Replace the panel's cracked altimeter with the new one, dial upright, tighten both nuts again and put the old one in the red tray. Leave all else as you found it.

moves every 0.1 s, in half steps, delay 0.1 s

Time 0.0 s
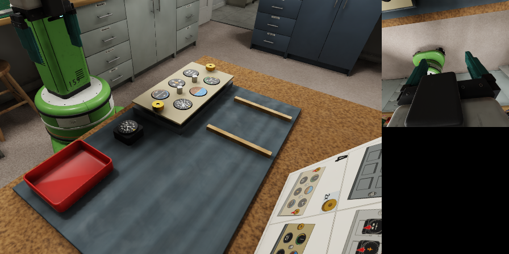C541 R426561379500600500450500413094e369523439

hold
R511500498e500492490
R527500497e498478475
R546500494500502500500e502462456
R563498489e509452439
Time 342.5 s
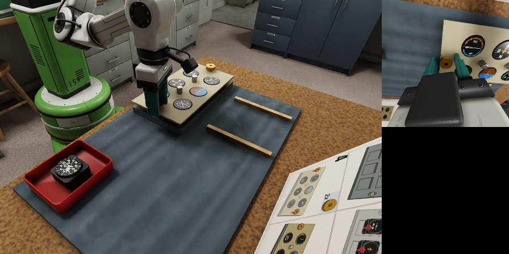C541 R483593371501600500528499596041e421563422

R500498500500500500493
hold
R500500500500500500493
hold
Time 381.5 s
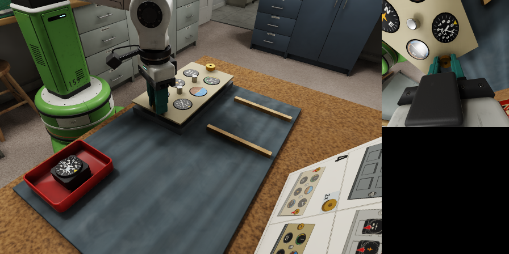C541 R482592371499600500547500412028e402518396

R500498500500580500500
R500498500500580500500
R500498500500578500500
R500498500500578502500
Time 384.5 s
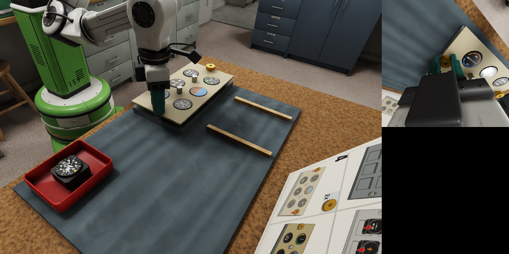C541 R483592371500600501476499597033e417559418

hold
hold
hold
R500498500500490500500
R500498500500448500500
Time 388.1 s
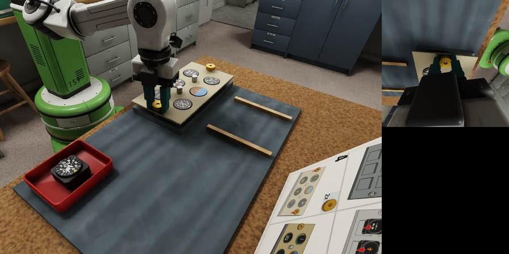C541 R483592371500600501405499531029e410551413

R500500500500518500500
R500500500500512500500
R500500500500510500500
R500500500500510500500
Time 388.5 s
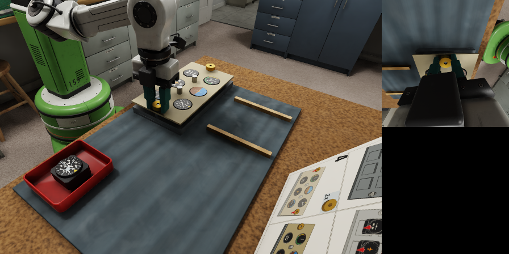C541 R483592371500600501409499541029e411553414

R500500500500512500500
R500500500500518500500
R500500502500522500500
R500500502500524502500
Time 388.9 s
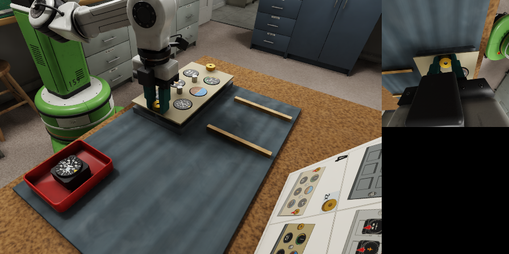C541 R483592371500600501414499550029e412554414

R500500500500522502500
R500500500500522500500
R500500500500522500500
R500500500500522500500
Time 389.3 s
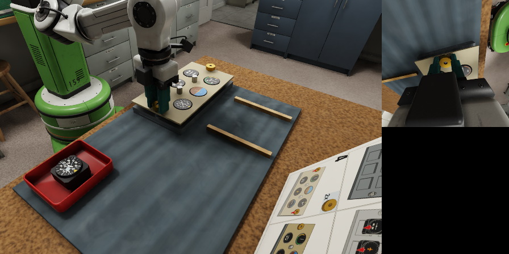C541 R483592371500600501423499564029e414556416

R498500500500522500500
R500500500500524500500
R500500500500524500500
R500500500500518500500
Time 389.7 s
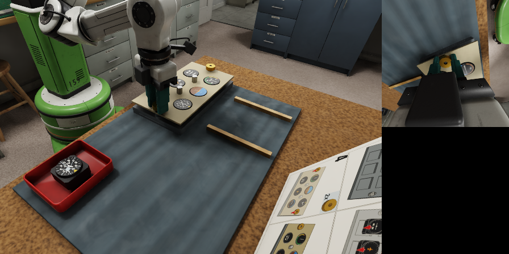C541 R483592371500600501434499575029e415558417

R500500500500512500500
R500500500500510500500
R500500500500510500500
R500500500500512502500
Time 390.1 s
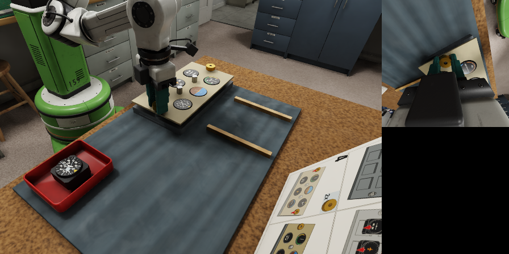C541 R483592371500600501440499580029e416559418

R500500500500518502500
R500500500500522500500
R500500500500524500500
R500500500500524500500
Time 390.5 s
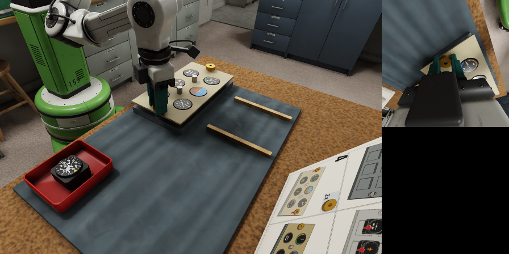C541 R483592371500600501451499587029e418560419

R500500500500522500500
R500500500500522500500
R500500500500520500500
R500498500500512500500
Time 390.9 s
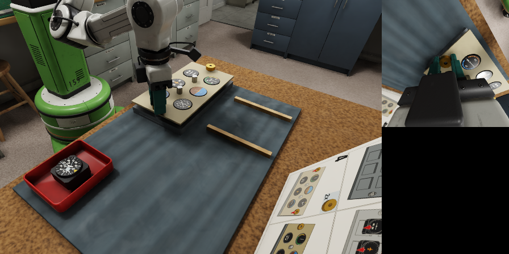C541 R483592371500600501466499594029e419561420

hold
hold
R500498500500508500500
R500500500500530500500
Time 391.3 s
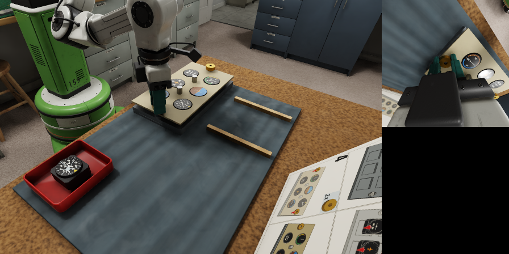C541 R483592371500600501469499595028e420562421

R500500500500552500500
R500500500500560500500
R498500500500546502504
R498500500500532502500
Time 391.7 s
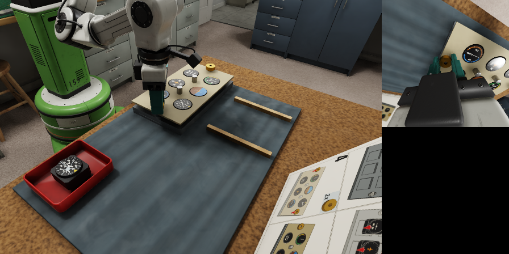C541 R483592371500600501503499600030e421563422

R500500500500524500500
R500498500500522500500
R500500500500522500500
R500500500500516500504
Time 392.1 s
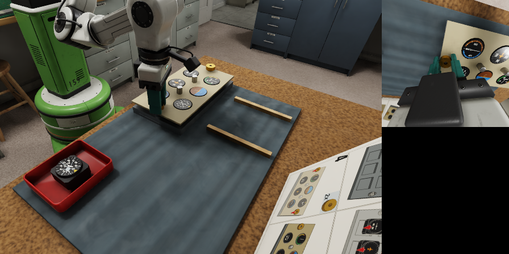C541 R483592371500600501521499598029e421563422

hold
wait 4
R500500500500500500516
hold
hold
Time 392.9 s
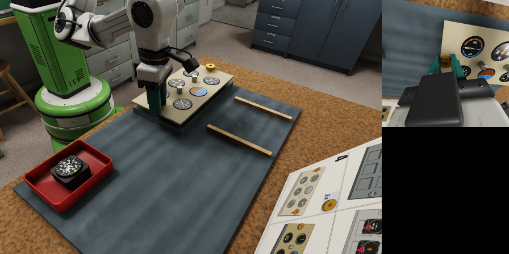C541 R483592371500600501526499597028e421563422

hold
hold
hold
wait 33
R500500498500502500500e491494494
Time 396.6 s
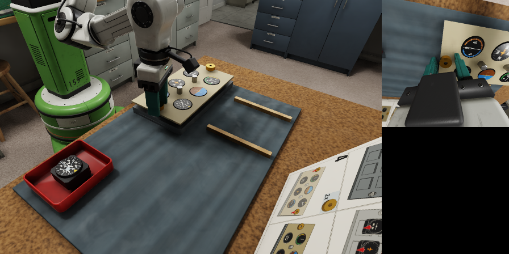C541 R483593371500600501526499597044e421563422

Re489492494
hold
R500500500
hold
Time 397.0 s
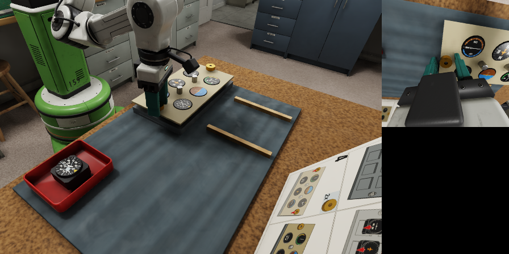C541 R483593371500600501526499596044e420562421

hold
hold
R500498500500500500493
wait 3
R500500500500500500493
hold
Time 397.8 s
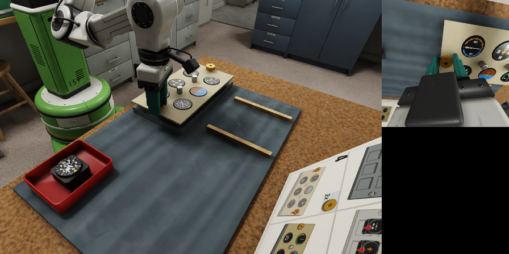C541 R483593371500600501526499596033e420562421

R500500500500500500493
hold
R498498500500500500493
hold
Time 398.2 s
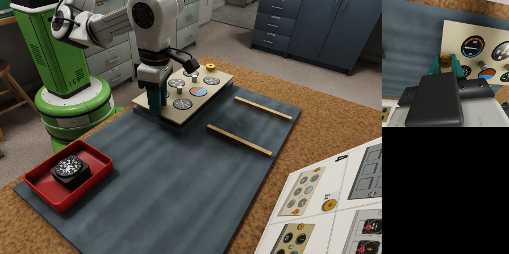C541 R483593371500600501526499597029e420562421

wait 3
R500500500
hold
hold
R498500498498502498500
hold
R498500498500502500500
hold
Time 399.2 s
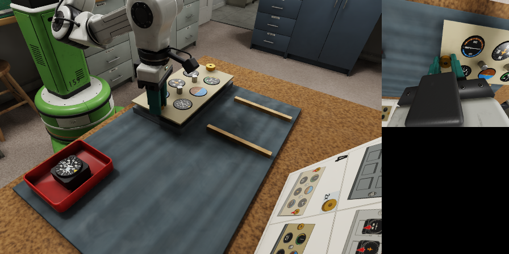C541 R483593371501600501526499596028e420562421

R500500500500500500500
hold
hold
hold
hold
R500500498500502500500
R500502498500504500500
hold
hold
R500500500500500500500
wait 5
R500502498500502500500
hold
hold
R500500500500500500500
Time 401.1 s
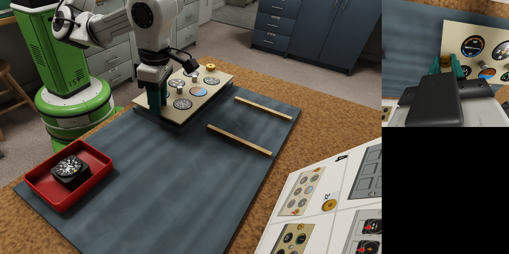C541 R483593371500600501527499596028e420562421

hold
hold
hold
hold
R500500500500500500516
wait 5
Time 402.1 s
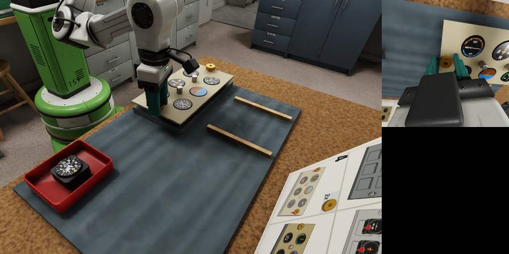C541 R483593371500600501527499596044e420562421

hold
hold
R500498500500486500500
R500498500500446500500
R498500500500418500500
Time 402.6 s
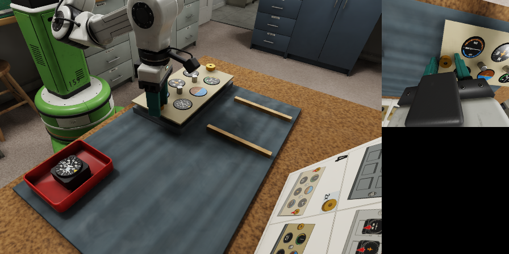C541 R483593371500600501518499598044e420562421

R498500502500440500500
R500498502500476500500
hold
R500500500
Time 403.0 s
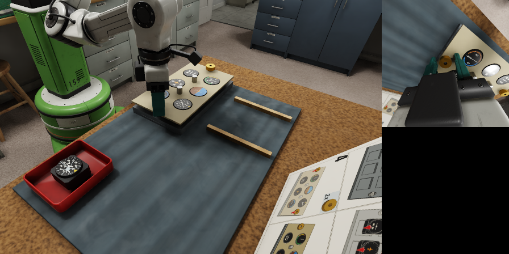C541 R483593371500600501482499598044e417560419

hold
hold
hold
R500500500500500500493
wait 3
R500498500500500500493
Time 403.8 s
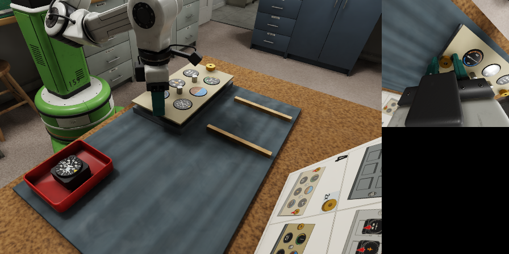C541 R483593371500600501483499598037e418560419

hold
R500500500500500498493
hold
hold
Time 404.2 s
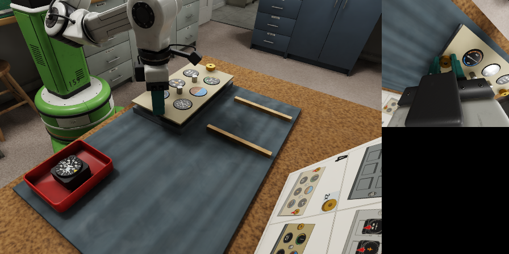C541 R483593371501600501483499598029e417560419

hold
R500500500500500500493
R500500500500500500504
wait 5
R500500500500514500500
R500500500500534500500
R498500500500550500500
R500500500500544502500
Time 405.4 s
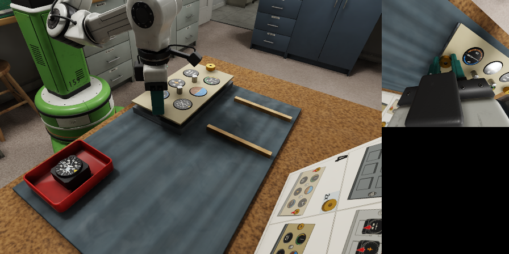C541 R483593371501600501493499600029e419561420

R500500500500524502500
hold
hold
R500500500500500500515
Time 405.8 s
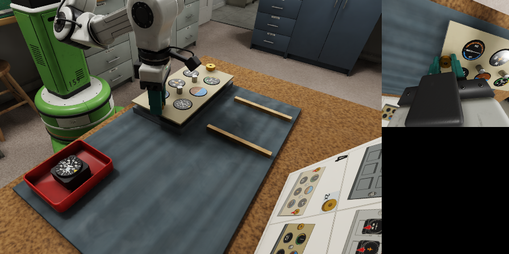C541 R483593371500600501514499599029e421563422

hold
hold
hold
hold
hold
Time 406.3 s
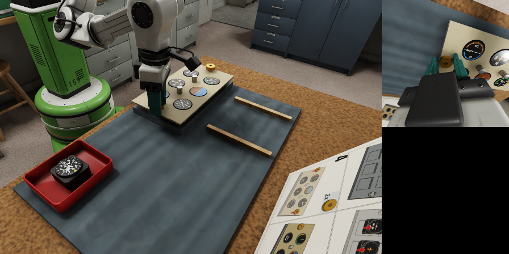C541 R483593371500600501514499599043e421563422

hold
hold
R500498500500476500500
R500498500500434500500
R500498500500404500500
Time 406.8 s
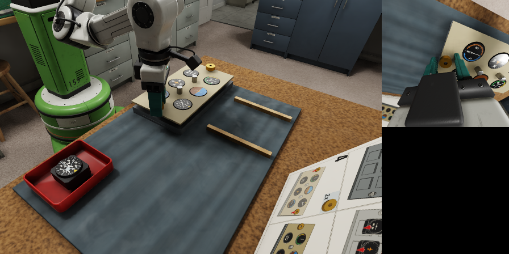C541 R483593371500600501500499600044e421562422

R498500500500408500500
R498500502500446498500
hold
hold
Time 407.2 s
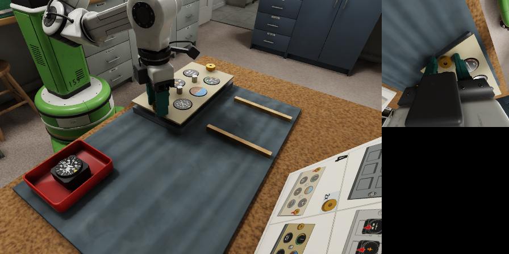C541 R483593371500600500450500587044e417559419

hold
R500500498
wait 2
R500498502500500500493
hold
R500500500
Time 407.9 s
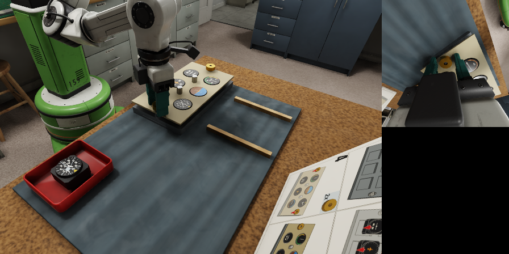C541 R483593371500600501451500587044e416559419

hold
R500500500500500500493
hold
R500498500500500500493
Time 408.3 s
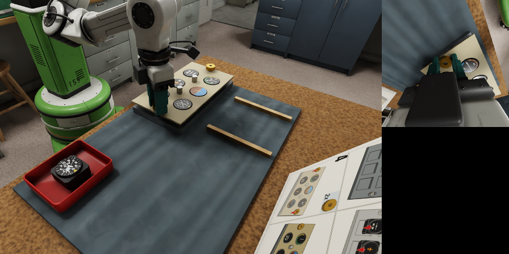C541 R483593371500600501451500587032e417559419

hold
hold
hold
R500498500500500500493
R500498500500500500504
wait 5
R500498500500510500500
R500498500500538502500
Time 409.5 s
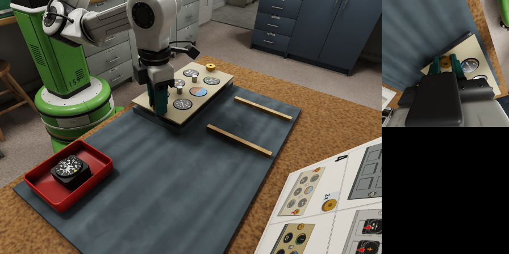C541 R483593371500600501451500587029e417559419

R500498500500566502500
R500500500500578500500
R498500500500578500500
R500500502500556500500
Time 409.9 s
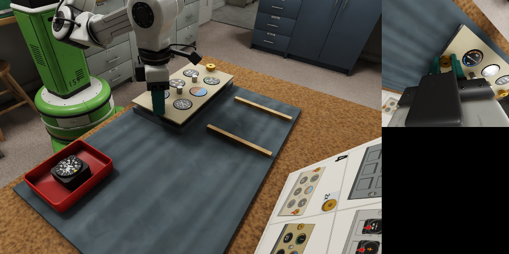C541 R483593371500600501488499599030e421563422

R500500500500526500500
R500500500500506500500
hold
R500500500500500500515
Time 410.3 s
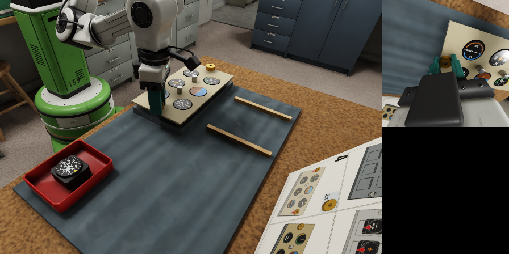C541 R483593371500600501514499599029e422563423

hold
hold
hold
hold
hold
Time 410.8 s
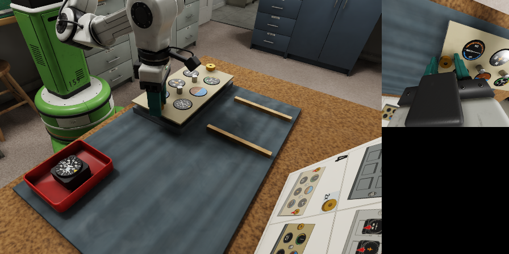C541 R483593371500600501514499599044e422563423

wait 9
R500498500500516500500e488490490
R500500500500528500500
R498500500500522500500
hold
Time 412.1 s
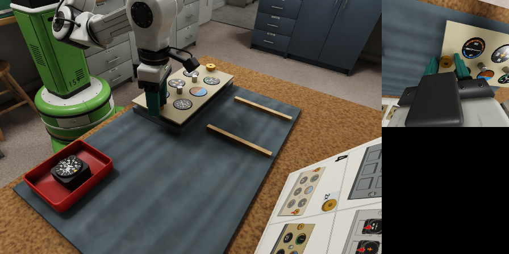C541 R483593371500600500524500597044e420562422

R500500500
hold
hold
R500500500500500500493
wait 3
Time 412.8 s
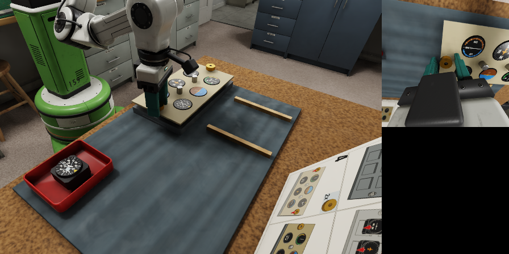C541 R483593371500600501528499596044e421563422

R500498500500500500493
hold
R500500500500500500493
R500500500
